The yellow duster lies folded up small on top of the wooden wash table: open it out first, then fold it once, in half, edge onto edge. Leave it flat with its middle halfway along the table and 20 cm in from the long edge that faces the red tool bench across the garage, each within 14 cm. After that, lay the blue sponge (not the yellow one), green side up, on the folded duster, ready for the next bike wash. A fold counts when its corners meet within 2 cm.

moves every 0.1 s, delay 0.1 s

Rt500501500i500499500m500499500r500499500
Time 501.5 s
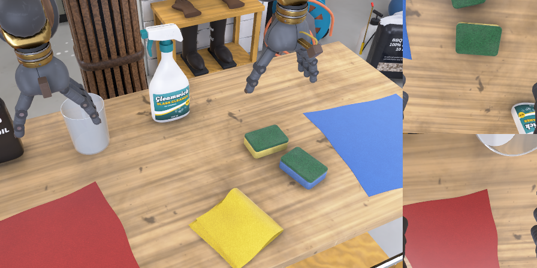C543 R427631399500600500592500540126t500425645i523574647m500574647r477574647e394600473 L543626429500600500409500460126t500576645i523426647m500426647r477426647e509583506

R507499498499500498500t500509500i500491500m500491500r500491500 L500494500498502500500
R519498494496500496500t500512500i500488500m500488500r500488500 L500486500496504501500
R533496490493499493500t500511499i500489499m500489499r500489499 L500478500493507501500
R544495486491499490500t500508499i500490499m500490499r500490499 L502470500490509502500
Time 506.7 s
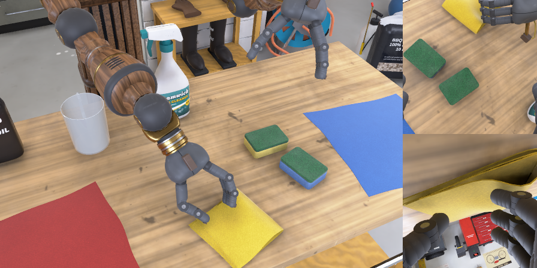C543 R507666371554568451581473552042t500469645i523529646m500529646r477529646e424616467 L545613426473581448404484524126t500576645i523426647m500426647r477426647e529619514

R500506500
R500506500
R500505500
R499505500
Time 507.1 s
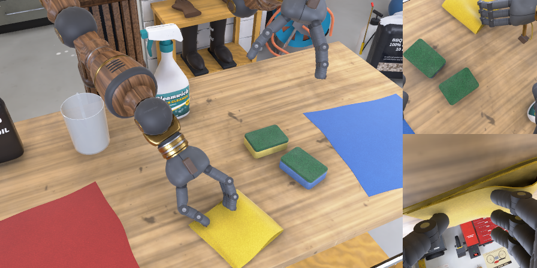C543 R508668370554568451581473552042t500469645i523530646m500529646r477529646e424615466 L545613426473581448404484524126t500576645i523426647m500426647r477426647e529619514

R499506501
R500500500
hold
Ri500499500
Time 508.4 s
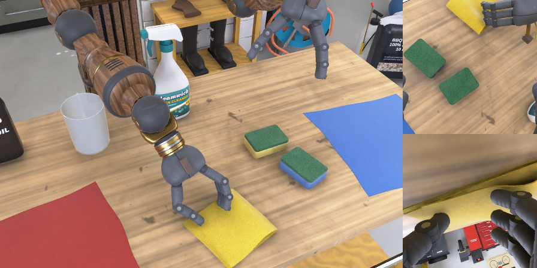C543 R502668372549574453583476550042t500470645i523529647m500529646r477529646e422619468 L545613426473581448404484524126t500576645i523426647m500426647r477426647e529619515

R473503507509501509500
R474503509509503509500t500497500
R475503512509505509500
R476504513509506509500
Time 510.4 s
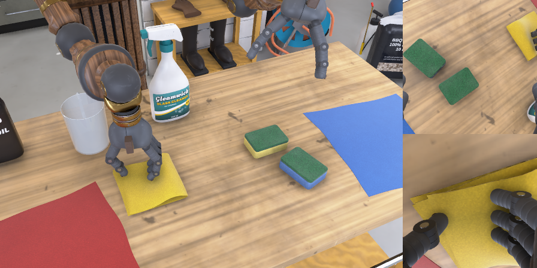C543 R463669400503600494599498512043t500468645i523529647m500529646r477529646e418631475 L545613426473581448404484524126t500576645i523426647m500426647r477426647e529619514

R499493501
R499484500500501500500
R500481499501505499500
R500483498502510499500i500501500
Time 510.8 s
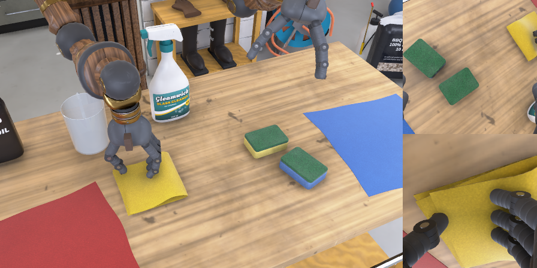C543 R463665400503600494599498510043t500468645i523529647m500529646r477529646e418629474 L545613426473581448404484524126t500576645i523426647m500426647r477426647e529619514

R499487497503513499500
R499490497503514498500
R499493498502512499500
R499495499502509499500
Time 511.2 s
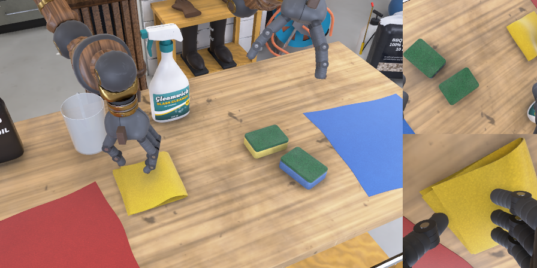C543 R462660399504600497599496491043t500468645i523529647m500529646r477529646e418627471 L545613426473581448404484524126t500576645i523426647m500426647r477426647e529619514

R499496499
hold
hold
hold
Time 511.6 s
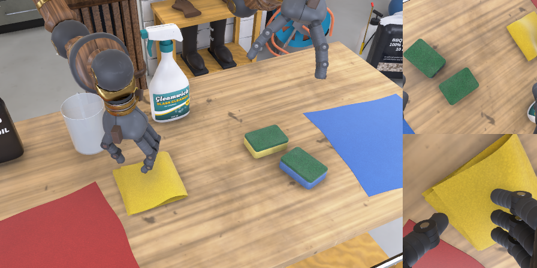C543 R462659399505600498599495485043t500468645i523529647m500529646r477529646e418626470 L545613426473581448404484524126t500576645i523426647m500426647r477426647e529619514

Rt500498501i500504501m500502501r500504501
Rt500487503i500517502m500513503r500519503
Rt500475504i500542500m500529503r500545499
Rt500465501i500556490m500537500r500559488
Rt500469498i500547485m500531497r500547484
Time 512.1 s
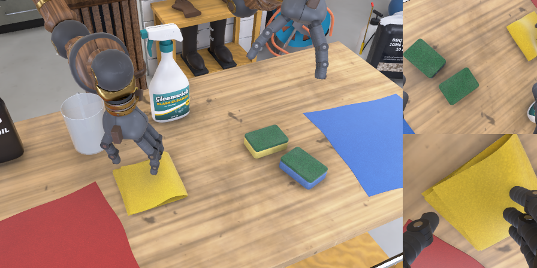C543 R462659399505600498599495485091t500447649i523569648m500556650r477572647e418626470 L545613426473581448404484524126t500576645i523426647m500426647r477426647e529619514

Rt500479496i500527486r500529483
Rt500486496i500513491r500515489
Rt500492497i500510493
Rt500496498i500506495
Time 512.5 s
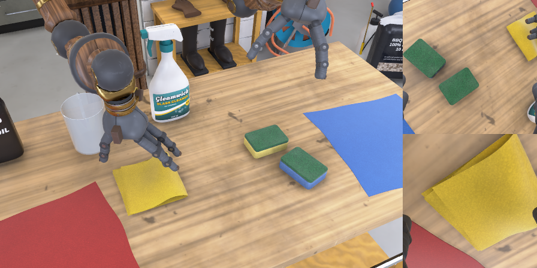C543 R462659399505600498599495485126t500425646i523598633m500573647r477602630e418626470 L545613426473581448404484524126t500576645i523426647m500426647r477426647e529619514

Ri500504496 Li500498499r500498499
Li500491496r500491496
Ri500502498 Li500483491r500483491
Ri500502498 Li500481489r500481489
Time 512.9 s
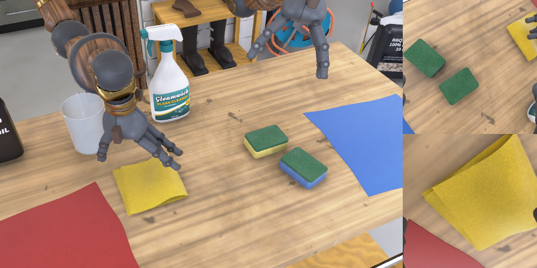C543 R462659399505600498599495485126t500424645i523598633m500573647r477603629e418626470 L545613426473581448404484524126t500576645i523417643m500426647r477417643e529619514

Li500481487r500481487
Li500486490r500486490
Ri500505495 Li500492494r500492494
hold
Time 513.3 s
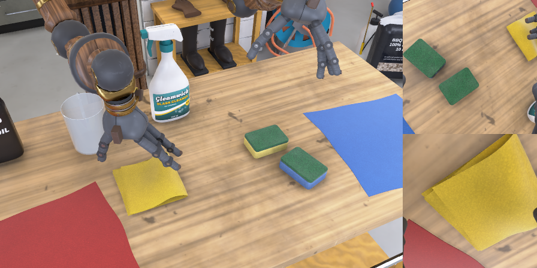C543 R462659399505600498599495485126t500424645i523597634m500573647r477603629e418626470 L545613426473581448404484524126t500576645i523397629m500426647r477397629e529619514

hold
R500500499501504500500t500509500m500492499 L500499501498502500500t500491500m500509500
R500500498502508499500t500513500m500489499 L500499501496503501500t500488500m500512500
R499500498502511498500t500512500m500489500 L500500500495505501500t500489500m500511500
R498500498503514498500t500509500m500489500 L500500500493507501500t500491499m500511499
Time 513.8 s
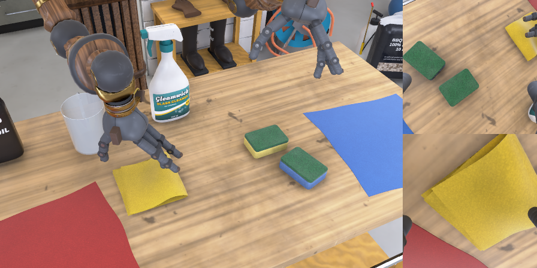C543 R462659398506600500597494477112t500434645i523598633m500564647r477603629e417625469 L545612426471579446405484528113t500566646i523397629m500436647r477397629e530620516

R498500497504515498500t500507500m500488500 L500500501493507501500t500493500m500511500
R499500496504515499500t500507500m500489500 L501500501493507502500t500494500m500511500
R499500497503515498500t500506500m500490500 L501500500492507502500t500494500m500512500
R499500497503516498500t500507500m500495500 L501500501492507501500t500493499m500512500
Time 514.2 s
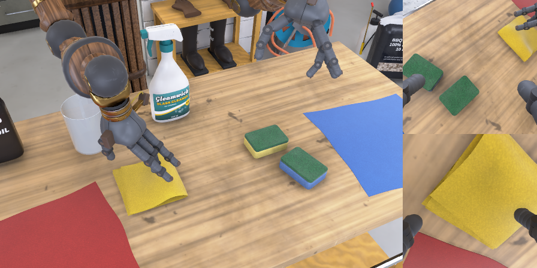C543 R462659397508600504589494455090t500443645i523598633m500551647r477603629e415624466 L545612426463572442409486540092t500558646i523397629m500449647r477397629e533622520

R499500497503516498500t500507500m500496500 L500500501493507501500t500492499m500512500
R498500497503515498500t500506500m500499500 L500500501493507501500t500492499m500512500
R498501497504515498500i500504497m500487499r500499501 L500500501493507502500t500491500m500505500
R499500497504515498500t500500499i500505496m500499500r500499500 L500499500492507502500t500491500m500505500
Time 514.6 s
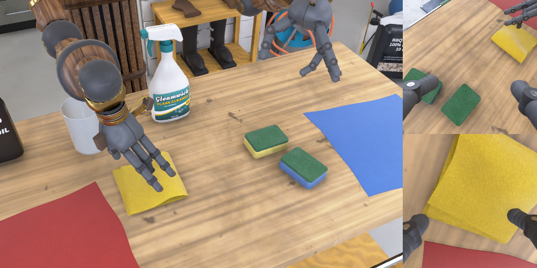C543 R461660395512599506576494435079t500449646i523598633m500546647r477603629e413623464 L545613426456565438414490551069t500550645i523397629m500464647r477397629e536623524

R499500497503515498500t500503499 L501500500492507501500t500490500
R498500497503515498500r500501499 L501500501493506501500t500491500
R498500497503515498500t500503500r500502498 L500500501493506502500t500498500m500504499
R499500497503515498500 L500500500493507502500t500490499i500502502m500518496r500502502
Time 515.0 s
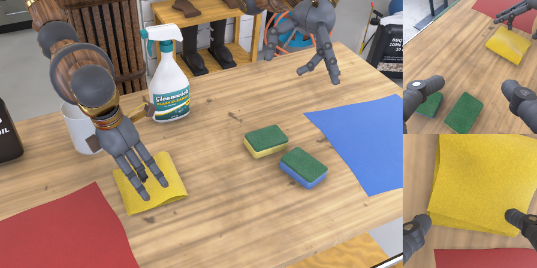C543 R461660394517598508558496419076t500451645i523601630m500545647r477600632e411623463 L545612426448557436420495560056t500540645i523397629m500467647r477397629e537623526

R499501497504515498500r500504496 L500500500493507501500t500495500i500500499m500499500r500500499
R499500497504515498500r500503497 L500500500493507501500t500498500m500498501
R498500497502512499500r500503498 L500500501494506501500t500499500m500491501
R499500499501508499500 L501499501495504501500i500498498r500498498
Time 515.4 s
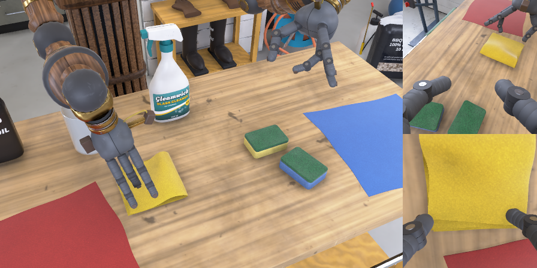C543 R461660392521597509539500408075t500453645i523601630m500545647r477599632e409623462 L545613426440549437427500569048t500536645i523400632m500470646r477400632e538622527

R499500500501504499500r500503497 Li500498498m500497500r500498498
hold
R500499500
R500499500500500500500 Li500498498r500498498
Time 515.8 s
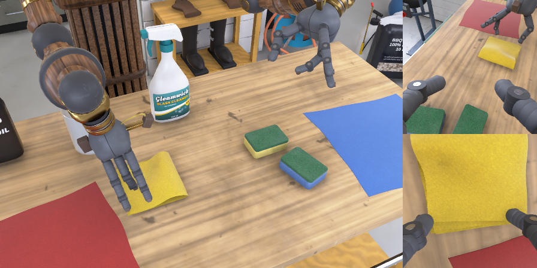C543 R460660392523597508533500406075t500453645i523601630m500545647r477602629e409623462 L545612426438547437429502570051t500535645i523402633m500467646r477402633e538622527

R500500501
R500504501500501500500
R500509501 Li500497498r500497498
R500514501500502500500
R499517501500503500500 Li500496497r500496497
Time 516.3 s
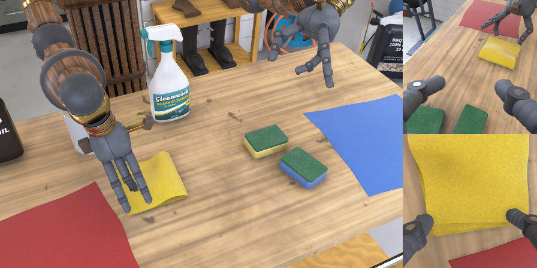C543 R460663392523597508532500405075t500453645i523601630m500545647r477602629e409625462 L545612426438547437429501570051t500535645i523402634m500467646r477402634e538622527

R499516501 Li500496496r500496496
R499512501
R500508501 Li500496497r500496497
R500506501 Li500496496r500496496
